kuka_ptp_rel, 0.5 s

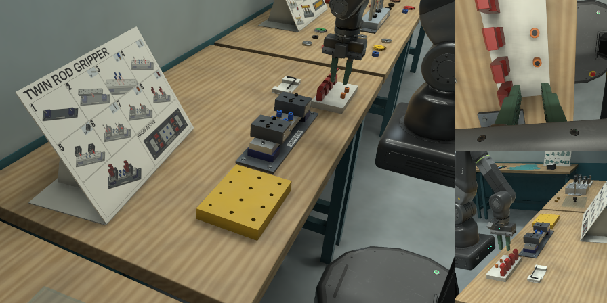R joints 3 23 123 1 34 86, 337 -80 88, 0 1 -100, -100 1 0, 26. Torso joints 501. Base. Camera 53 1173 616, 39 -75 -53, -88 -47 1

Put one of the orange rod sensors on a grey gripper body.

PTP_REL {A1 0.57, A2 0.20, A3 0.27, A4 -0.20, A5 -0.50, A6 -0.88}
